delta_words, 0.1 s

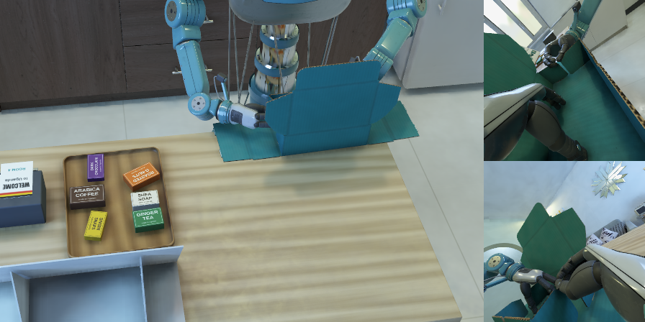R 172 1349 1440, 97 8 22, 23 -30 -92, 0, tips 17 43 122, 21 57 124, 6 58 123. L 313 1406 1448, 0 100 -2, 84 1 54, 88, tips 15 6 124, 21 -98 126, 4 -97 125. Base. Camera 2222, 4 73 68, 100 -5 0

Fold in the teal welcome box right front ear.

R left 1 down 9 near 3 tipaway 2 tipleft 1 open 11t498494502i500502501m498505502 L right 3 down 12 away 2 tipaway 1 close 2t501498500i500501500m500500501
